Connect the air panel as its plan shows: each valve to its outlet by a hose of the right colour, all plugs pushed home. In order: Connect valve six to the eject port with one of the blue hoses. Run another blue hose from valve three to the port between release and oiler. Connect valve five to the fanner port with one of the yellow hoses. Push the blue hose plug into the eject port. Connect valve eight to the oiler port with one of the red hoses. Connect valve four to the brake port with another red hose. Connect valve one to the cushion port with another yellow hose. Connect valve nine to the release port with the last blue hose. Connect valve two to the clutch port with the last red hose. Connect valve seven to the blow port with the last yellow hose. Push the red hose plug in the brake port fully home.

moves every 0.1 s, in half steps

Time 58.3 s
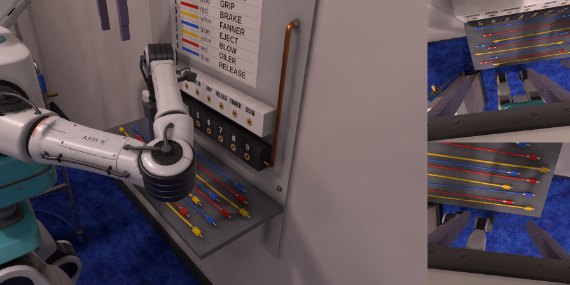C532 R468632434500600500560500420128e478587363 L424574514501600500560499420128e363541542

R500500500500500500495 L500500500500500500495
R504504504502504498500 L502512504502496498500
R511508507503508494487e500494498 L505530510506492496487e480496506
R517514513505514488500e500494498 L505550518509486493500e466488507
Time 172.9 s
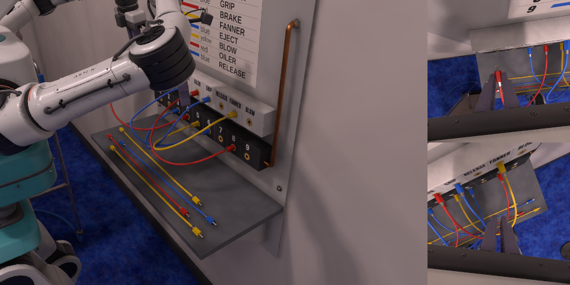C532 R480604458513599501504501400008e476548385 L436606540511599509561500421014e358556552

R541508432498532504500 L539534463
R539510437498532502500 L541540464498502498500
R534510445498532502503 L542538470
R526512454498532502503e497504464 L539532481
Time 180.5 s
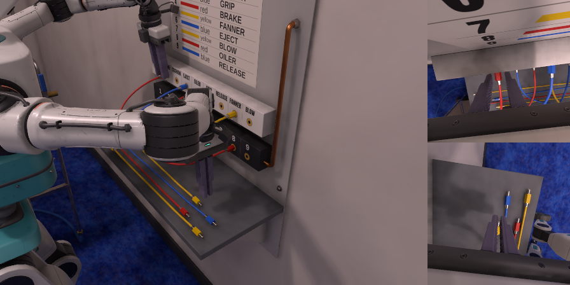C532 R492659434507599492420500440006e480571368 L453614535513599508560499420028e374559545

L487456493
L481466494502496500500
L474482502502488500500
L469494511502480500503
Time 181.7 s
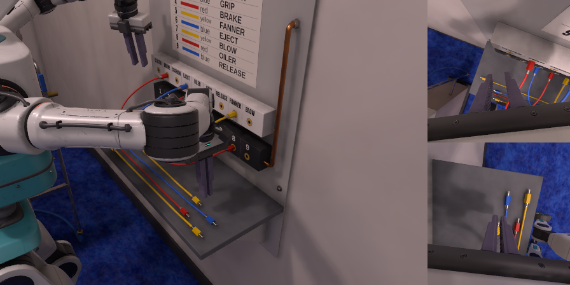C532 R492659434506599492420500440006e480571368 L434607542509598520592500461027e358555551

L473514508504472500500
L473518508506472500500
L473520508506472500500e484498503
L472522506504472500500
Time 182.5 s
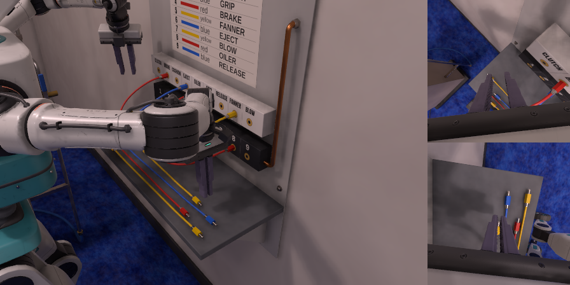C532 R492659434507599492420500440006e480572368 L422617545499595530600499504027e354557553

L478528498504472502500
R500502500 L478530496504472502500
R498516500 L478530496504470502500
R498530500 L476532496504470504500
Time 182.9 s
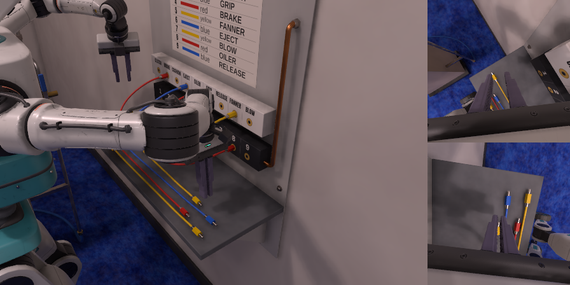C532 R492661434507599492420500440006e480572368 L417623545491594532596500527027e354559554

R498534500 L477538494504470504500
R498536500 L479542494504470502500
R498534500 L481544494504472502500
R498532500 L485550493504476502500
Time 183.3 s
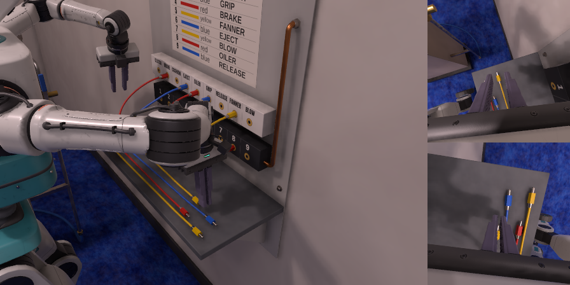C532 R492669434506599491420500440006e480576369 L413632543482593532588500548027e357562554

R500524502 L491560493502480502500
R500516500500500500515 L495570490500484500500e516526499
R498508498 L499576492500490500500
R496502496 L500576496
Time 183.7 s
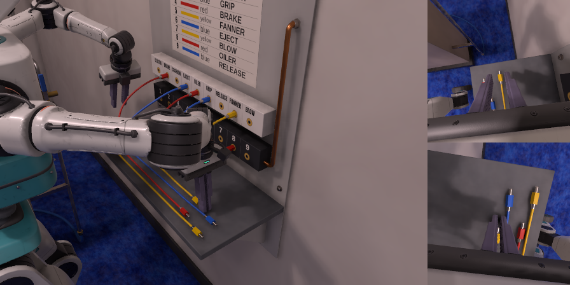C532 R491673434506599491420500440006e480577370 L411648542477592531581500559027e360569554

L500562498
L500540500500500498500
L500520500
hold
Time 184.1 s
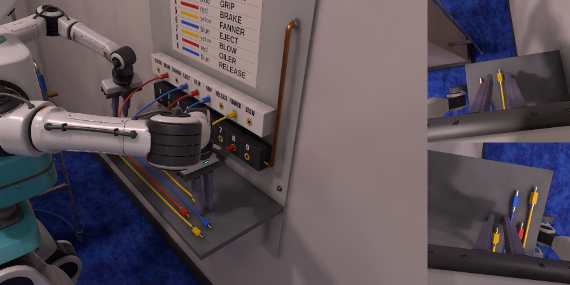C532 R491673433507599491420500440021e480577370 L411657541477592531581500559027e362574554

hold
hold
R491500509 L502518500
R484500519e504494520 L502534500
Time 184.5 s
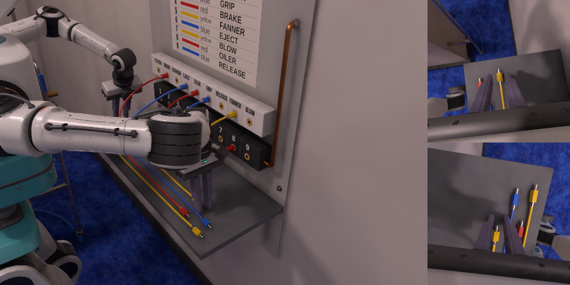C532 R490673435507599492420500440021e480577370 L411660541478592531581500559027e362574554

R484500523 L500540500
R484502521 L500540498
R482502522 L500540498
R484500521 L502536500
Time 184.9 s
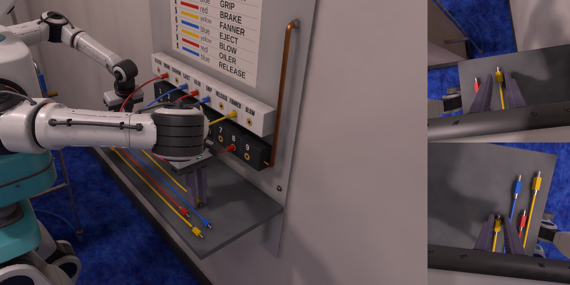C532 R486673440507599491420500440021e481577375 L412669541477592531581500559027e364579553

R487500517 L502530500
R491500511 L500520500
L500508500
R500500502
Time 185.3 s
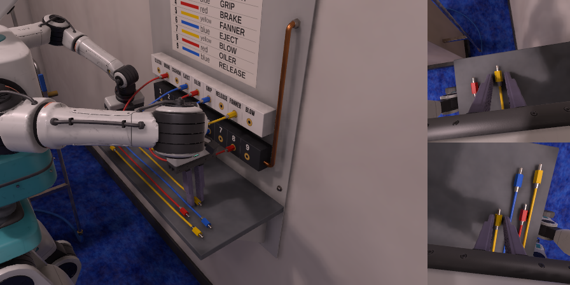C532 R485673442506599492420500440021e482577378 L412673541478592531581500559027e365581552

hold
R500500500
R500500500500500500479 L500500500500500500473
hold
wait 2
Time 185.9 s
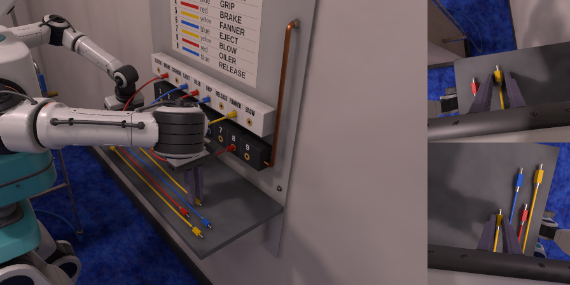C532 R485673442506599492420500440014e482577378 L412673541478592531581500559027e364581552

hold
hold
hold
hold
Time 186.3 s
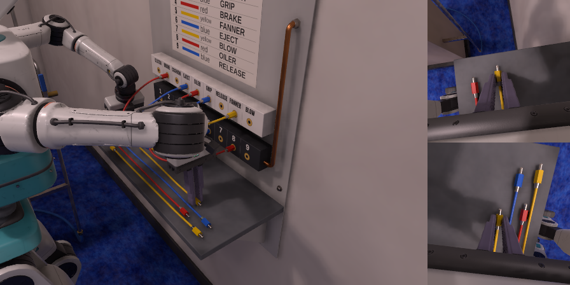C532 R485673442506599492420500440014e482577378 L412673541478592531581500559014e365581552

hold
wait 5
R500500500504500504500
R500498500511500507500 L500496500
R498492500515500511500 L500492498
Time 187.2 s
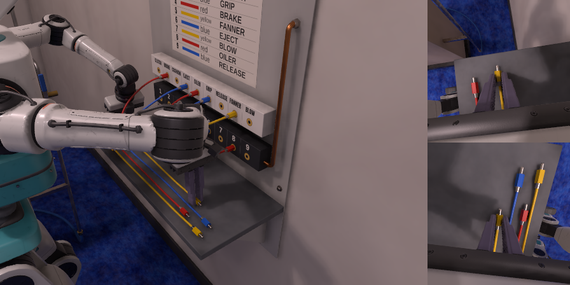C532 R485672442503600498420501440014e481578375 L412672541478593531581500559014e364581553

R498486500517500515500 L502486498
R500478500515500515500 L502476496
R500470500513500511500 L504466496
R500460498511500509500 L504454496
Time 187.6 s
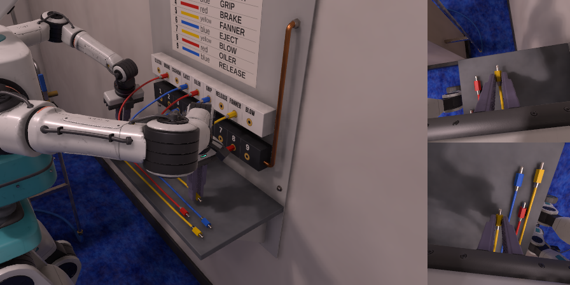C532 R484667442494599509420500440014e479578366 L412666540478593531581500559014e364578553

R498452494509500507500 L503442494
R495452492 L503440494
R493460491 L503444494
R493470491 L502458496
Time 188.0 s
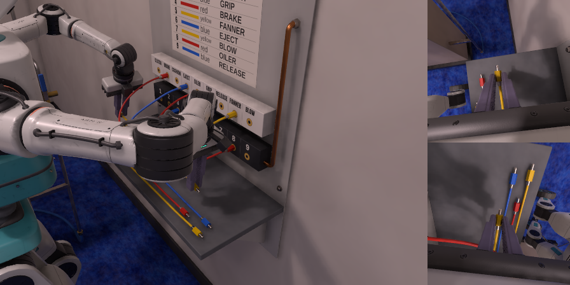C532 R483657440491599512420500440014e478575360 L413653539478593531581500559014e363572553

R493480493 L502472498
L502486500
R500498500
hold
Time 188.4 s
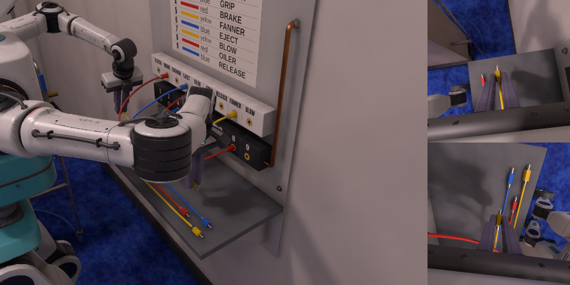C532 R483655439491599512420500440014e477574359 L413650539478592531581500559014e363571553

R500500500
R498500498500498500500 L500500498
R487498489498494498500 L498496494500508500500
R474494480496488496500e495488490 L497490490500516500500
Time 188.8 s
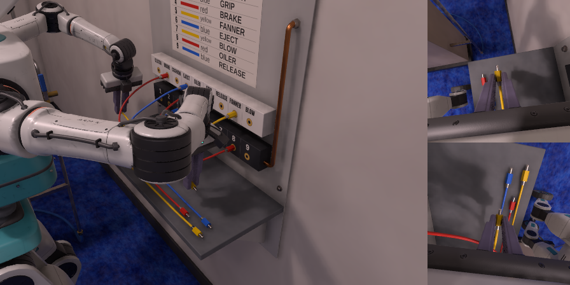C532 R481655438492599510422500437014e477574358 L413650538479592532583500556014e363570553

R463490471494480495500 L495484486500524500500e492486501
R457486467491474493500 L495484486500528500500e492482501
R460486471493472493500 L499488490500528500500
R464486477493470493500 L501492492498528500500
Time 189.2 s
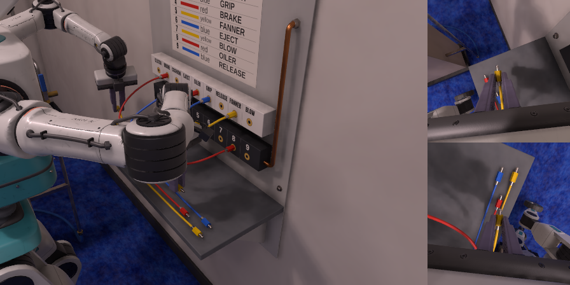C532 R472652432496600504436501423014e475572355 L412647535486592536593500537014e361568553

R468486483494470495500 L503494494498528500500
R471484486494470495500 L506494496500526500500
R473482492496470494500 L504496498500524500500
R478480498498468494500 L504496500500522500500
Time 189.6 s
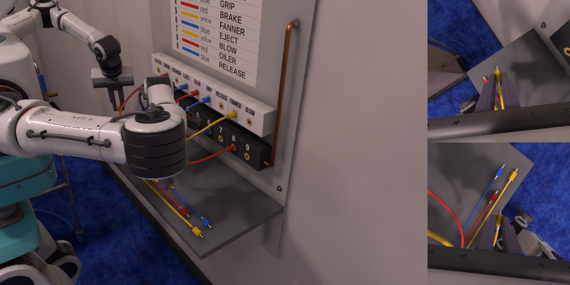C532 R466648429501600500456501410014e475570355 L413646534494593537598500518014e359567554

R482476503498468494500 L504498500500522500500
R485470511498470494500 L506498500500522500500
R483464517498470494500 L508498501500522500500
R482458522498468494500 L510498503500522500500
